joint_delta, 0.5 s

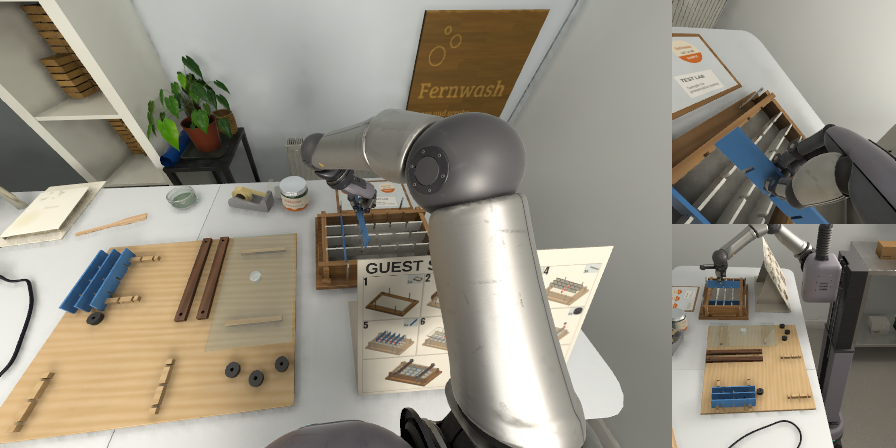R joints 136 -3 25 78 131 83 -49, 533 -110 151, 0 0 -100, -4 -100 0, 0, tips 12 33 104, 20 44 106, 5 45 105, -8 36 47. Torso joints 843. Base. Head -6 49. Camera 129 -8 563, 66 -6 -75, -10 -100 0

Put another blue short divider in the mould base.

R476497496510490475523501t502515494i498493497m500494496r500500500
